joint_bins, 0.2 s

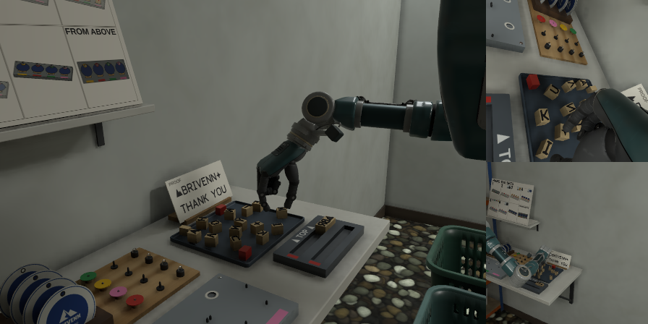R joints -10 52 6 103 77 -64 -44, 427 -330 76, 0 0 -100, 70 71 0, 19, tips 15 23 124, 15 70 125, 6 44 74, -10 40 66, -21 39 59. Torso joints 779. Base. Camera 87 390 412, 49 -83 -29, -87 -50 -3

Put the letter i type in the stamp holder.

129 124 124 121 126 132 122 50 128 128 128 128 128 128 128 128 128 128 128 128 128 128 128 128 128 128 128
